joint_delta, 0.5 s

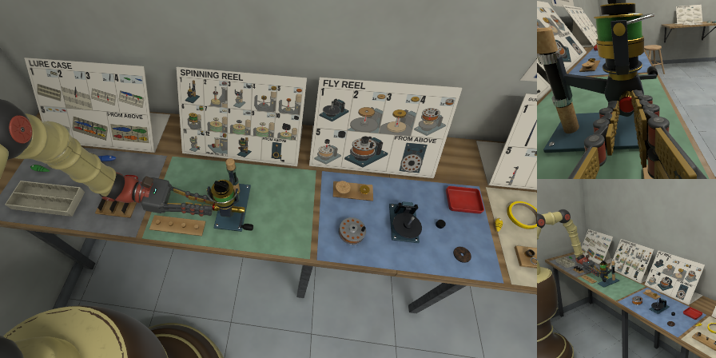R joints 10 34 45 88 -81 80 -12, 433 -343 82, -29 -94 -20, -96 30 -2, 19. Torso joints 156. Base. Camera -58 -470 932, 54 -7 -84, -17 -99 -2

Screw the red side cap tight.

R505499501502495499501517 B500500500
